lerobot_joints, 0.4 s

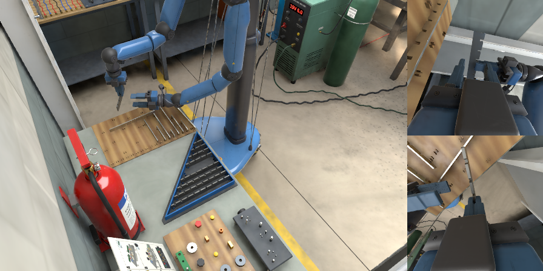R joints -18 24 74 -1 -98 -45, 556 -60 133, 0 -1 -100, 90 -44 1, 5. L joints -26 -7 69 0 29 91, 507 4 115, 90 -44 0, 0 1 100, 46. Torso joints 746. Base. Camera 656 1185 1154, -27 -59 -76, -90 43 -2
{"right_j1.pos": -18.4, "right_j2.pos": 23.9, "right_j3.pos": 74.4, "right_j4.pos": -0.6, "right_j5.pos": -98.2, "right_j6.pos": -45.3, "right_grip.pos": 5, "left_j1.pos": -26.3, "left_j2.pos": -7.1, "left_j3.pos": 68.6, "left_j4.pos": -0.3, "left_j5.pos": 28.7, "left_j6.pos": 90.6, "left_grip.pos": 49, "t1.pos": 746.0, "forward.pos": 0.0, "left.pos": 0.0, "turn_left.pos": 0.0}

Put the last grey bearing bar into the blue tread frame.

{"right_j1.pos": -15.5, "right_j2.pos": 18.7, "right_j3.pos": 85.5, "right_j4.pos": -0.4, "right_j5.pos": -104.0, "right_j6.pos": -35.2, "right_grip.pos": 0, "left_j1.pos": -24.0, "left_j2.pos": -10.2, "left_j3.pos": 76.4, "left_j4.pos": -1.0, "left_j5.pos": 18.4, "left_j6.pos": 91.1, "left_grip.pos": 49, "t1.pos": 746.1, "forward.pos": -0.1, "left.pos": 0.1, "turn_left.pos": 0.0}
